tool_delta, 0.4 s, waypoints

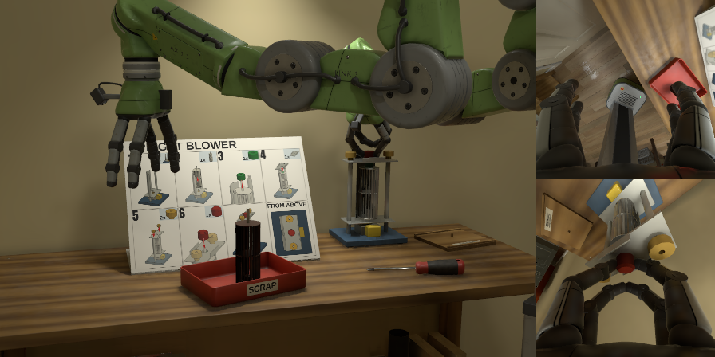R 256 217 1630, 21 86 46, -91 0 41, 19, tips 18 -17 145, 18 18 146, -18 5 142, -18 -5 142. L -201 182 1073, 0 100 0, 30 0 96, 126, tips 18 74 147, 18 -74 147, -18 -74 147, -18 74 147. Base. Camera 1298, 0 18 98, 100 0 0

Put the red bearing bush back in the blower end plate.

R504499506500500500485t500521490i500468483m500482490r500518490 L500500500 B500500500
